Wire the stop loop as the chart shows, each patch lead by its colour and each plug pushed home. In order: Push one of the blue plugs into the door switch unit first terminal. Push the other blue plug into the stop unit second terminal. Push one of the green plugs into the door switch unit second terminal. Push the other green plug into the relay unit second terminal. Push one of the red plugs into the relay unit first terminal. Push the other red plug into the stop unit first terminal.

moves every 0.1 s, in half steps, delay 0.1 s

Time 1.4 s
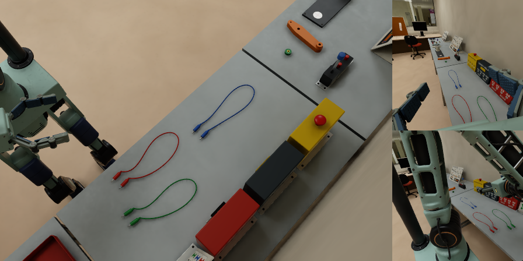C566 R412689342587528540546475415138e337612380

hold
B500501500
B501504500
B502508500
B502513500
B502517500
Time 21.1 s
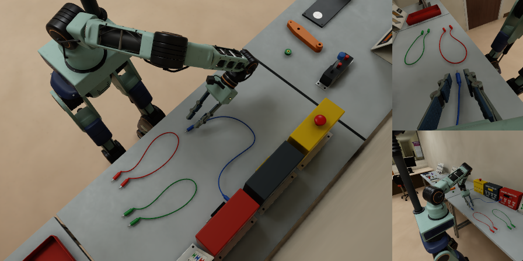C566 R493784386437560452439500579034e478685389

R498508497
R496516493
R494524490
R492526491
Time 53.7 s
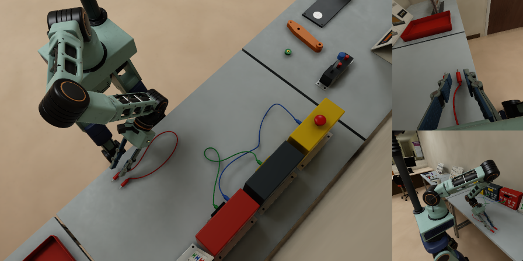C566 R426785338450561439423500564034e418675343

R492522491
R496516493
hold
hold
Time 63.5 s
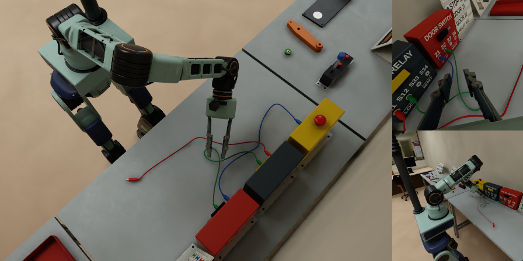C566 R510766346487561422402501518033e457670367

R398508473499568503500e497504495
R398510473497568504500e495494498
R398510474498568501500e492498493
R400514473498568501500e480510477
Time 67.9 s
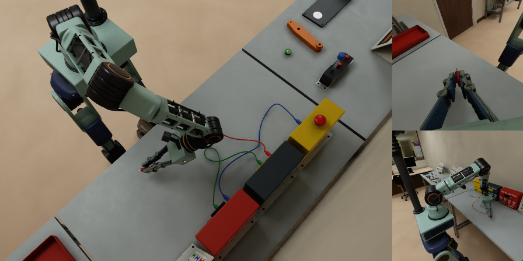C566 R456777339424560474468500595011e446673356

R601478558500448500500e556488556
R605482560500446500500e554488559
R604486559500446500500e551494558
R607490559500446500500e547498559
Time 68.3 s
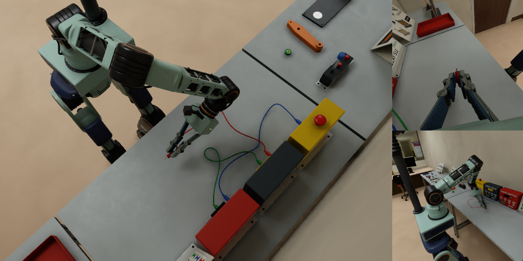C566 R478771351440560446433500574011e459670368

R606494558500448500500e541498557
R607494557502448499500e538500555
R607496557502448499500e533502550
R608500558501446497500e530504550
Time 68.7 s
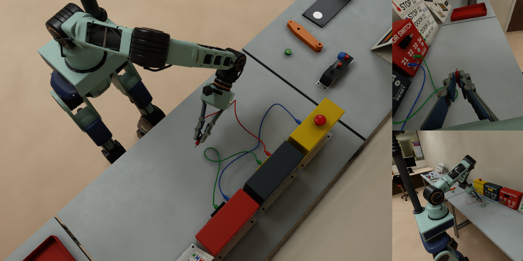C566 R502769364465560428410500543011e469670381

R607500557499448498500e525504545
R610502557500448500500e522506543
R611504555502448499500e519506538
R610506553502448499500e515506531
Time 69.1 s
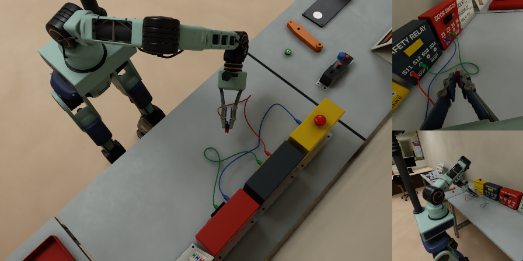C566 R525769377495560420400500505011e475672391

R612506552502448499500e513506527
R613508549501448497500e512510521
R614510548501448497500e511514515
R614514544502448499500e509518509
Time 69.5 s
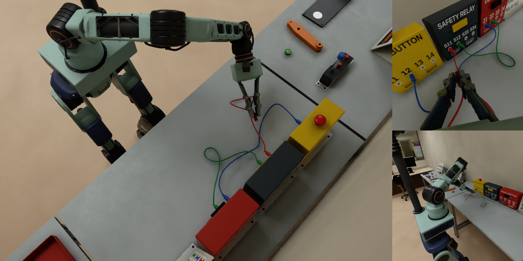C566 R550770388525560424405500468011e479674398

R615516537502452499500e510526506
R614518528502456499500
R603522516502466499500
R585520505501476497500
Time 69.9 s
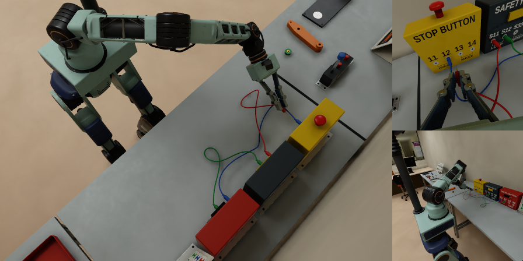C566 R575773397550560437422499438011e481680401

R560514496501486497500
R537510493
R516506491502498499500
R504504495
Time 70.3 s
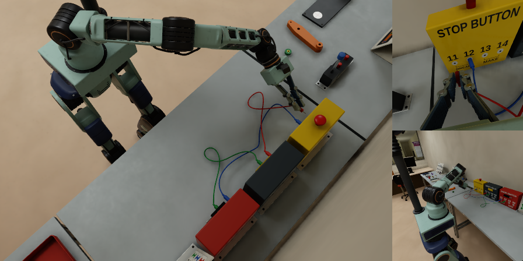C566 R589777397557560443429500429011e484687404

R500500496
hold
hold
hold
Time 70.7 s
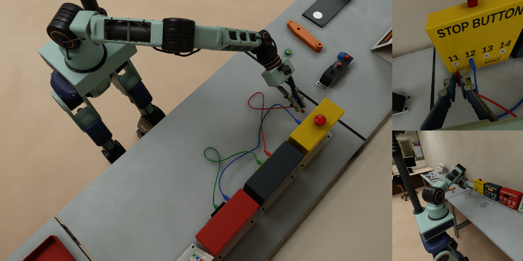C566 R590777397557560444430500429011e484687403

R504500495
R512502489497498499500
R516502484
R520502482
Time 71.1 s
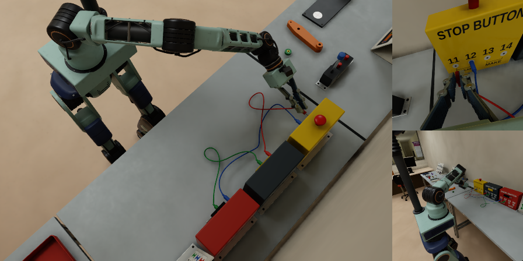C566 R591777395558559444430500428011e484688403

R519500485
R515500487
R515498485
R513498486
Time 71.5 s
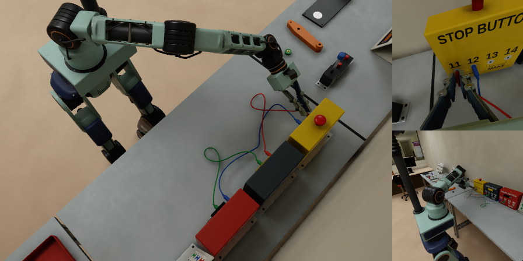C566 R594777392557560444430500428011e484690404

R512498484
R514498483
R514496481
R513496481
